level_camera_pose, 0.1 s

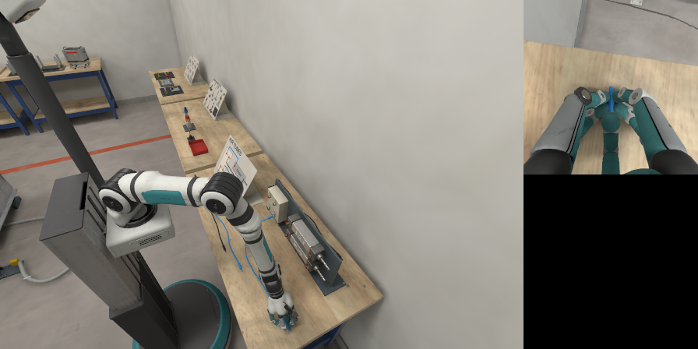R 105 1077 337, 28 87 -41, -88 40 26, 17, tips 0 -17 147, 16 -5 147, 8 9 143, 12 -17 93, -10 -4 142. Base. Camera 1090, 0 65 76, 100 -1 0
R526769334528587459412540526017t500500500i500500500m500500500r500500500l500500500 B500500500

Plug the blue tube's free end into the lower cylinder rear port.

R526770334527587460412540526002t500500498i500497498m494495496l511505492
